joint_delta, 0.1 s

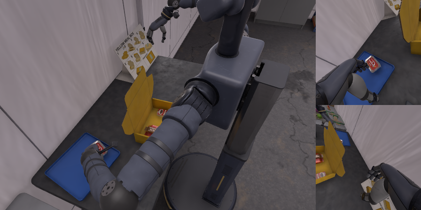R joints 128 67 -124 110 -69 52 172, 501 -260 1151, -5 2 -100, 72 70 -2, 45, tips 15 17 124, 21 77 125, 4 77 125, -12 77 121, -28 79 109. L joints 35 86 -71 105 92 -21 -13, 425 397 879, -4 -9 -99, -91 41 0, 84, tips 15 3 125, 21 -96 126, 4 -96 126, -12 -97 122, -28 -97 106. Torso joints 777. Base. Camera -77 636 1759, 38 -56 -73, -85 -53 -3

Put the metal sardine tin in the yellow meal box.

R499500500499501500499499t500500500m500499500r500500500 L527419520437414457591501t500499500i500500500m500500500r500500500l500500500 B500500500
